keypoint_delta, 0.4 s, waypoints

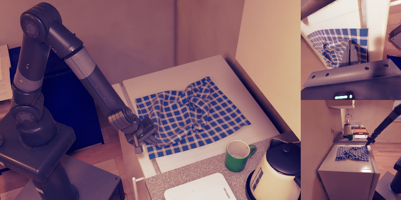R -38 1133 821, 48 86 16, -81 50 -31, 2. Camera 2038, -3 74 68, 100 5 0

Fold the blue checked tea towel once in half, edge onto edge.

R477531487514491493521488499
